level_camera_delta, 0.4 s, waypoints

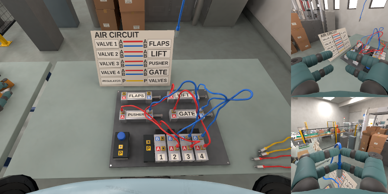R 173 -141 395, -80 6 60, 60 -1 80, 0, tips 19 -7 109, 19 8 109, -19 10 107, -19 -10 108. L -400 314 251, 71 21 67, 68 -1 -73, 26, tips 19 21 109, 19 -21 109, -19 -21 109, -19 21 109. Base. Head 0 57. Camera 1478, 0 84 54, 100 0 0

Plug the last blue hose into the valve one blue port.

R500500499500500500500t500509492i500486489m500488491r500512491 L500500500500500500501t500501500i500499500m500500500r500500500 B497507500 E499500
